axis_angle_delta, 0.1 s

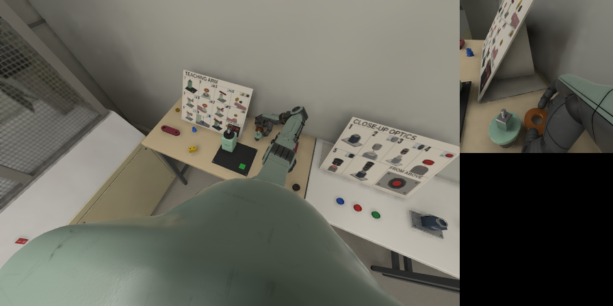R 729 4 15, -30 34 -89, 75 66 0, 27, tips 22 24 130, 22 87 131, 8 53 78, -13 50 69. Base. Head 16 60. Camera 95 18 785, 48 13 -87, 27 -96 0

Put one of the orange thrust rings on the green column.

position: -0.3 0.4 2.8; rotation: 0.16 0.02 -0.99 1.5; gripper: 1.2; thumb: 0.1 1.5 -0.5; index: 0.2 -1.5 -0.5; middle: 0.0 0.1 -0.2; ring: 0.0 0.1 -0.2
